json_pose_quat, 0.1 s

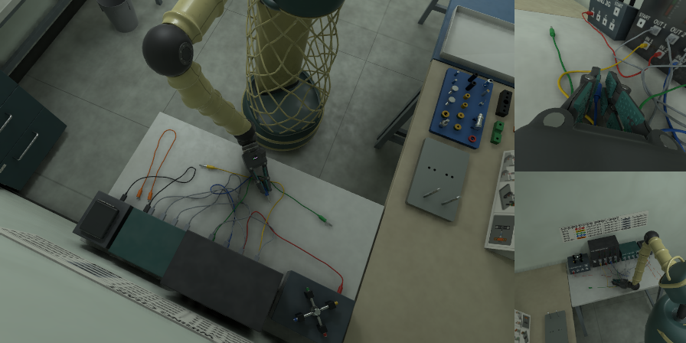R 692 -419 30, 94 3 -34, 3 -100 0, 13. Base. Camera 983 -580 1175, -30 13 -95, 34 94 2
{"arm": {"position": [0.692, -0.419, 0.030], "rotation": [0.010, -0.819, -0.013, -0.573], "gripper": 0.013}, "base": [0.000, 0.000, 0.000]}

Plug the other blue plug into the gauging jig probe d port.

{"arm": {"position": [0.694, -0.419, 0.036], "gripper": 0.008}}
